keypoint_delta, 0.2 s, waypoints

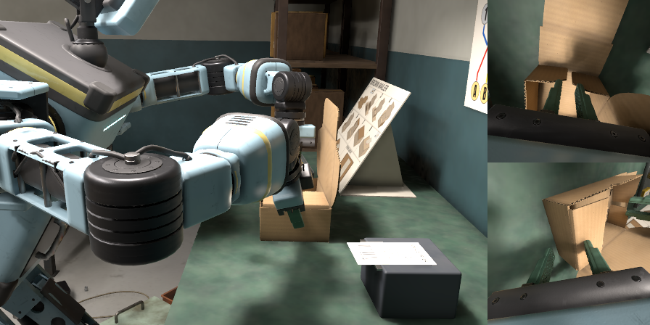R 103 318 848, 27 77 58, -6 -59 80, 52. L 111 321 1075, 0 99 -10, 100 0 -4, 23. Base. Camera 1253, 0 26 97, 100 -1 0

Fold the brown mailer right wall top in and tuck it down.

R491493540528502453528526467 L501517502501501500492500500 B500500501
